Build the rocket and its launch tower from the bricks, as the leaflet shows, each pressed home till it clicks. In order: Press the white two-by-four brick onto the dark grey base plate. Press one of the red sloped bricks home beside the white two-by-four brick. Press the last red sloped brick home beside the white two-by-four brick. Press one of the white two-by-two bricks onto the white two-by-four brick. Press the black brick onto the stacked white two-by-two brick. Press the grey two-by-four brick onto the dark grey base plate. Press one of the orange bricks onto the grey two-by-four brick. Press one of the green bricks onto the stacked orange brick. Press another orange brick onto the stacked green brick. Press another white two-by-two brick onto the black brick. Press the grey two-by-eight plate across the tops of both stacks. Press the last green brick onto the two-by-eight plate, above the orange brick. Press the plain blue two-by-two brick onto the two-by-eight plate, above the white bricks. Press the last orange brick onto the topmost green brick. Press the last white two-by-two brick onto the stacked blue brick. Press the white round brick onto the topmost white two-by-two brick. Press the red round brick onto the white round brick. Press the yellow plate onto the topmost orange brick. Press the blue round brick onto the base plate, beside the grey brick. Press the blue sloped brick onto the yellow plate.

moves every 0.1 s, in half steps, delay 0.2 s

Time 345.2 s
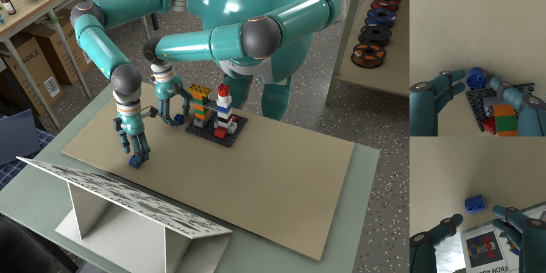C548 R427683397486597478567493426045t500468646i512530647m488531647e398620475 L458688438514598487569500572038t500528645i512472647m488472647e517610419

hold
Lt500496500i500505500m500505500
Lt500488500i500512500m500513500
Li500512500
Lt500498499i500502499m500503499
Lt500496498i500503498m500503498
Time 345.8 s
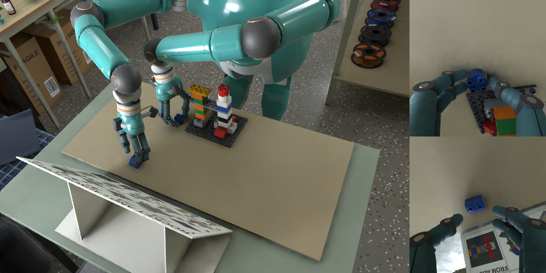C548 R427683397486597478567493426045t500468646i512530647m488531647e398620475 L458689438514598486569500572031t500524645i512476647m488477647e516610419

Lt500492496i500506497m500506497
Lt500489496i500508498m500508497
Lt500490497
Li500508498
hold
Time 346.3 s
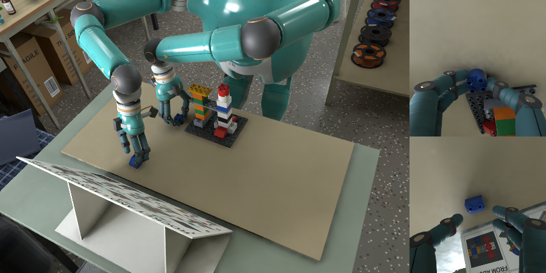C548 R427683397486597478567493426045t500468646i512530647m488531647e398620475 L458689438514598487569500572024t500521645i512479646m488481647e516611419

hold
L502498500
L502496500
L500490500
L498486502
L500482500
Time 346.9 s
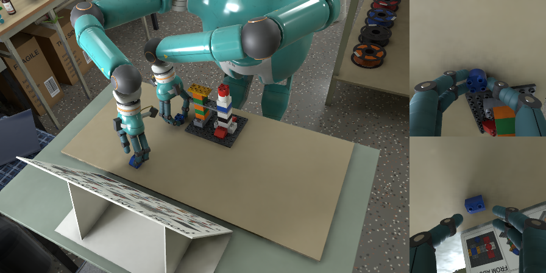C548 R427683397486597478567493426045t500468646i512530647m488531647e398620475 L458689438514598487569500572024t500521645i512479646m488481646e517610419

L500482500
L500488500
hold
hold
hold
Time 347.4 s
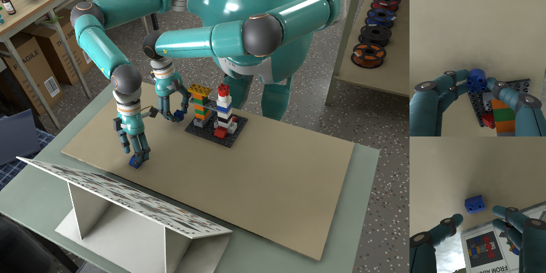C548 R427683397486597478567493426045t500468646i512530647m488531647e398620475 L458685438514598487569500572024t500521645i512479646m488481646e517608419

L499494508
L496488519500504500500
L497486523500516500500
L497486523500526500500
L498488520500532500500e499486506
L500488520502534500500
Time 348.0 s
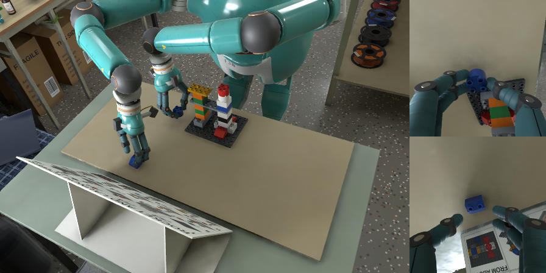C548 R427683397486597478567493426045t500468646i512530647m488531647e398620475 L457683441513598486573500569024t500521645i512479646m488481646e516607420

L504490520502534500500
L510494519500534500500
L515498520500534500500
L517498520500534500500
L518498518500534500500e509490495
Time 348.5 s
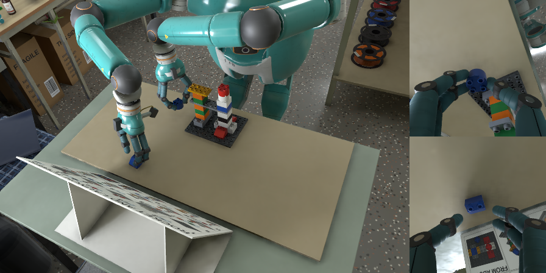C548 R427683397486597478567493426045t500468646i512530647m488531647e398620475 L458680446508598483591500542024t500521645i512479646m488481646e517604421

L520498516502534500500
L520498516502534500500
L520500516500534498500
L522498513500534500500
L521498509500534500500
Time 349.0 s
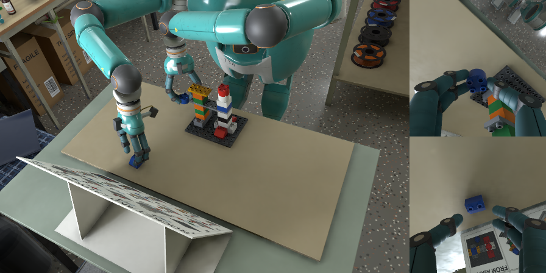C548 R427683397486597478567493426045t500468646i512530647m488531647e398619475 L463679451502598482599500511024t500521645i512479646m488481646e520603419

L523500505502534500500
L524500501502534500500e522496485
L526500499500534500500
L528500499500534498500
L528500499500534498500
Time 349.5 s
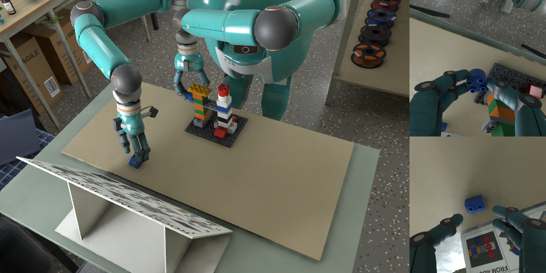C548 R427683397486597478567493426045t500468646i512530647m488531647e398620475 L469679454496598483597500478024t500521645i512479646m488481646e525602415

L528500499500534500500
L526500497502534500500
L525500493500534500500
L525500493500536500500e532498484
L525500491500534500500
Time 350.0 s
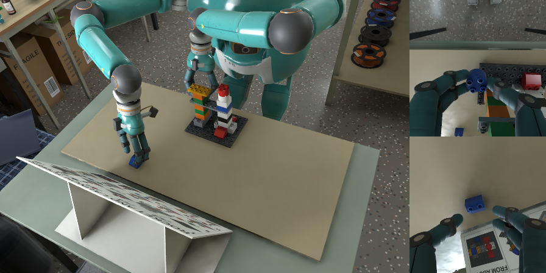C548 R427683397486597478567493426045t500468646i512530647m488531647e398620475 L477679453491598485585500447024t500521645i512479646m488481646e532602410

L530502484500524498500
L538502479502512498500
L539502473502504500500
L533504472500502500500
L521506473
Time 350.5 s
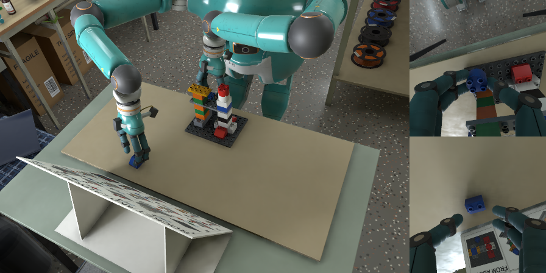C548 R427683397486597478567493426045t500468646i512530647m488531647e398620475 L485679450488598488569500427024t500521645i512479646m488481646e543603405

L511508478
L502510488
L500512496
L500512498
L500510500
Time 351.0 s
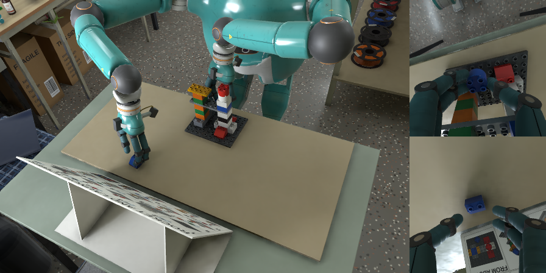C548 R427683397486597478567493426045t500468646i512530647m488531647e398620475 L490681444487598488568500427024t500521645i512479646m488481646e551604402

L500508500e498498500
L500506498
hold
hold
hold
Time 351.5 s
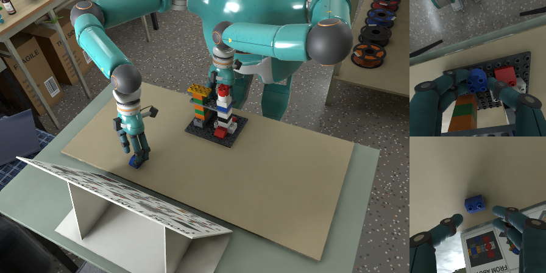C548 R427682397486597478567493426045t500468646i512530647m488531647e398619475 L490683443488598488568499427024t500521645i512479646m488481646e551605402

L500502500
L498506500502498500500
L498510500
L500510498
L500506498
L500504500
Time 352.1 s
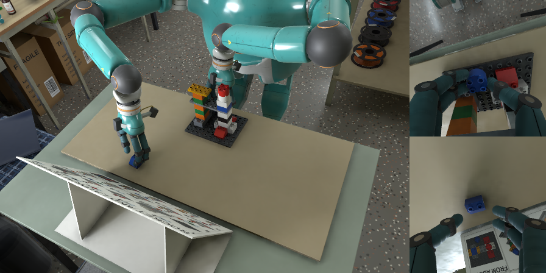C548 R427683397486597478567493426045t500468646i512530647m488531647e398619475 L490685443488599489569500427024t500521645i512479646m488481646e550606402

L500506500
L500506500
hold
hold
hold
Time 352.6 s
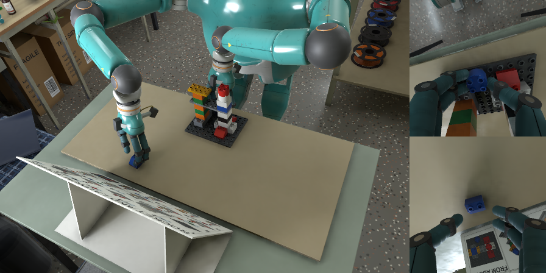C548 R427683397486597478567493426045t500468646i512530647m488531647e398619475 L490687443488599489569500427024t500521645i512479646m488481646e550607402

Lt500495498i500504499m500503499
Lt500499500i500501500m500501500
Lt500502500i500498500m500499500
Lt500503500i500497500m500497500
L500498500
Lt500501500
Lt500501500
L498496500
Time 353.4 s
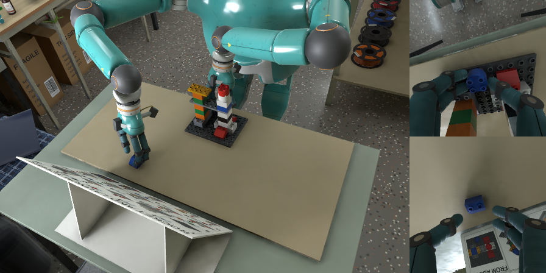C548 R427683397486597478567493426045t500468646i512530647m488531647e398619475 L490686443488599489569500427029t500524645i512476646m488478646e550607402

L498492500t500501500m500499500
L498486502t500501500m500497500
L500482502t500502500i500499500
L500480500i500498500
L500482500t500502500
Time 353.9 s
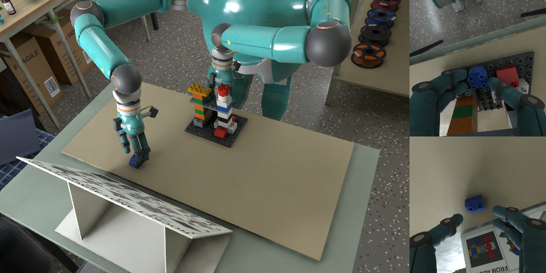C548 R427683397486597478567493426045t500468646i512530647m488531647e398619475 L489684443488599489569500427032t500525645i512476646m488476647e550606402

L500486500m500499500
L500490500502494500500t500496500i500504500m500505500
L500494498504484498500
L500498500505476495500t500489500i500511500m500512500
L500500500507474493500t500498500i500502500m500502500
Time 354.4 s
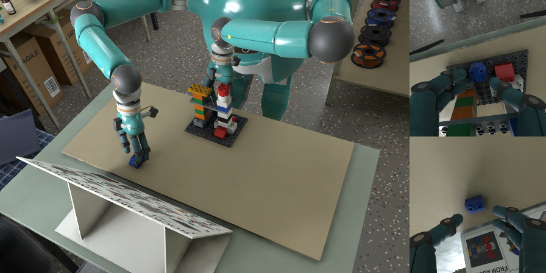C548 R427683397486597478567493426045t500468646i512530647m488531647e398619475 L489680443488599489571501430032t500525645i512476646m488476647e551604402

L500502500507474493500t500492497i500507498m500507498
L500500500507474495500t500496500i500505500m500505500
L500500502505480495500t500497501i500504501m500504501e496494502
L500502500502490498500t500499502i500503501m500503501
L500502500t500497501i500504500m500504500
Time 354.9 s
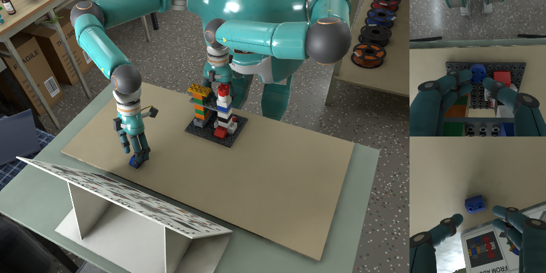C548 R427683397486597478567493426045t500468646i512530647m488531647e398619475 L490680443496600494586500449014t500516644i512485646m488486646e550604403

L500500500t500495500i500505500
Lt500492497i500506498m500507498
Lt500498500i500502500m500501500
Lt500495498i500504498m500504498
L500502502t500502502i500499501m500498501
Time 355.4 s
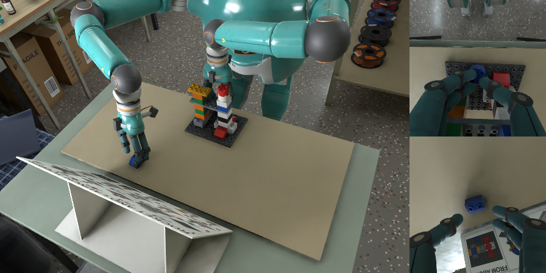C548 R427683397486597478567493426045t500468646i512530647m488531647e398620475 L490680443497600494587500451002t500510644i512490646m488491646e549603403

L500504502
L500504502
Lt500501500
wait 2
L500502500
L500508500
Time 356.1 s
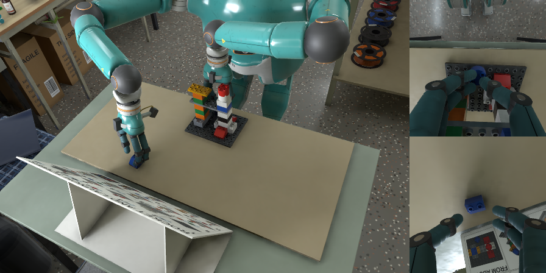C548 R427683397486597478567493426045t500468646i512530647m488531647e398620475 L490681444497600494587500451004t500511645i512490647m488490647e549604403

L500512500
L502514498
L502514498
L504512498
hold
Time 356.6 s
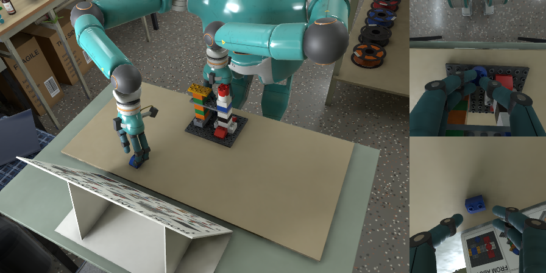C548 R427683398486597478567493426045t500468646i512530647m488531647e398620475 L489682444496600494587501451004t500511645i512490646m488490646e549605403

L504512498
L504514498
Li500499502
Li500498502
Lm500498501
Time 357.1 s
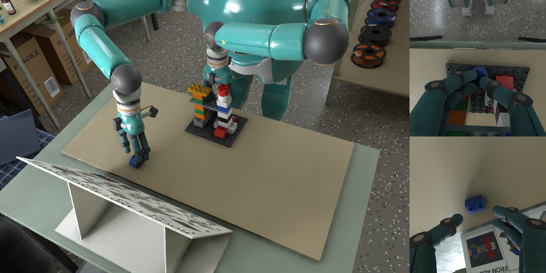C548 R427683398486597478567493426045t500468646i512530647m488531647e398620475 L489682444496600494587501451004t500512645i512491645m488491646e549605403

Lt500499500
Li500497503
Lm500497502
Li500496503
Lt500498500
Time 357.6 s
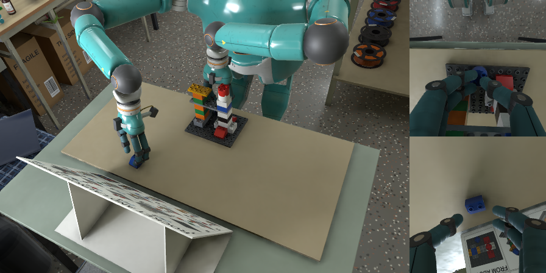C548 R427683397486597478567493426045t500468646i512530647m488531647e398620475 L489682444496600494587501451003t500512646i512491646m488491646e549605403

L504508498i500495503
L502498498m500496502
L502494498t500499499
L501496496t500500499m500499500
L503498496t500501500i500499500m500501499
Li500502498m500502499
Li500503498
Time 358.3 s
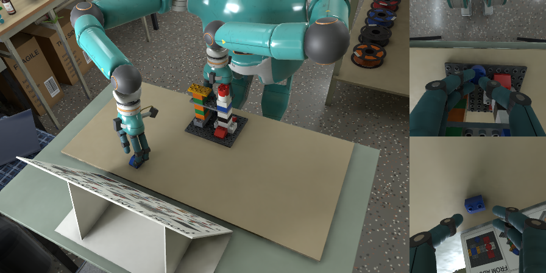C548 R427683397486597478567493426045t500468646i512530647m488531647e398620474 L490681444497600494587500451005t500510645i512488649m488488648e549604403

hold
hold
L500504500
L500510500
L500514500
L500516500
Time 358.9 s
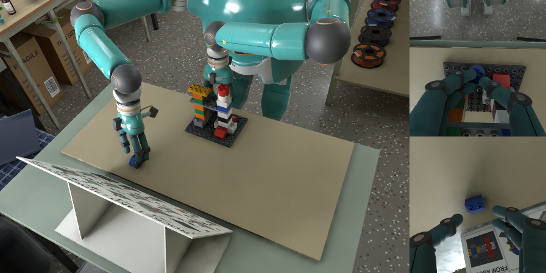C548 R427683397486597478567493426045t500468646i512530647m488531647e398620475 L490682443497600494587500451004t500511646i512490647m488490647e549604403

L502516498
hold
Li500497503m500497502
L504516500i500496503m500496502
hold
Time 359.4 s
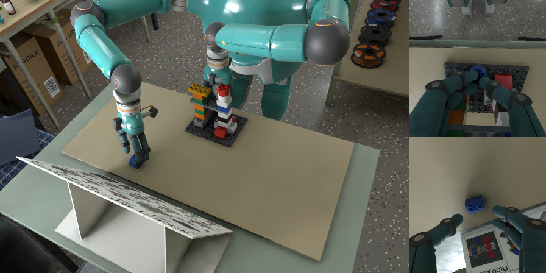C548 R427683397486597478567493426045t500468646i512530647m488531647e398620475 L489682443496600494587501451001t500511646i512493645m488493646e549605402

L506516497i500495503m500495502
Li500494504m500494503
Li500493504
Lm500493503
L504518500i500492505
Lm500493503
Li500491505m500492503
hold
L504512500i500490505m500492503
